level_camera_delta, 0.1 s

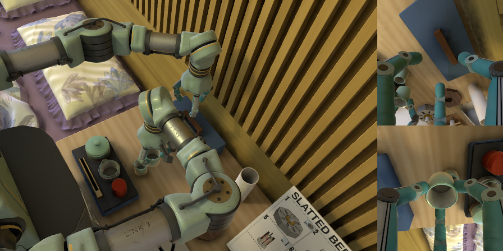R 1 843 472, 0 100 0, -100 0 6, 43, tips 0 -27 146, 27 16 146, -26 15 146. L 111 793 635, -1 100 0, 83 1 56, 62, tips 0 40 146, 34 -19 147, -34 -19 146. Camera 1741, 11 82 57, 99 -13 0

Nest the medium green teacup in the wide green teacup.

R466498502500480500485t500524489i471482484m528484485 L500500500500500500501t500500500i500500500m500500500
